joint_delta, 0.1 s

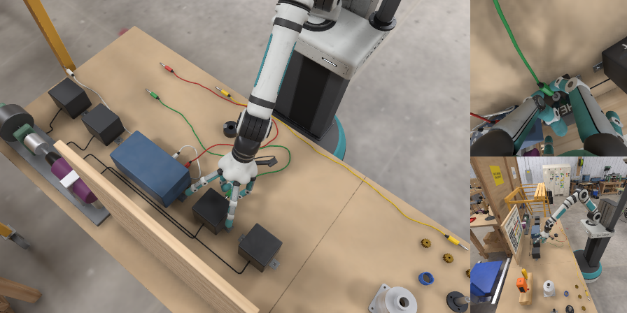R joints -15 36 96 -13 27 26, 702 150 48, 38 0 -93, 93 0 38, 158, tips 0 28 98, 16 -6 146, 69 95 129, -69 95 130, -16 -5 147. Torso joints 673. Base. Camera 1014 408 1008, -38 -29 -88, -63 78 1

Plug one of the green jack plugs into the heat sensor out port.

R497487523493491510499t500500502i499500500m500500500r500499500l500500500 B500500500
